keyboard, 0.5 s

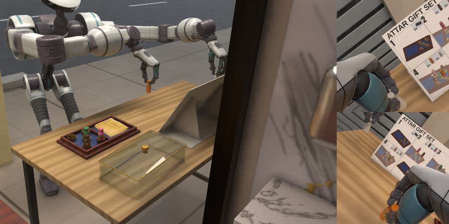R -53 664 1759, 1 100 0, 87 -1 -50, 11, tips 22 40 153, 30 71 155, 5 72 154. L 309 614 1824, 4 100 -4, -69 5 72, 11, tips 21 -41 153, 30 -71 155, 5 -73 155. Camera 803, 3 43 90, 100 -7 0

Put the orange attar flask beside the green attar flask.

R> a53 r19 s82 e2 x11 L> a51 f1 s33 e1 x11
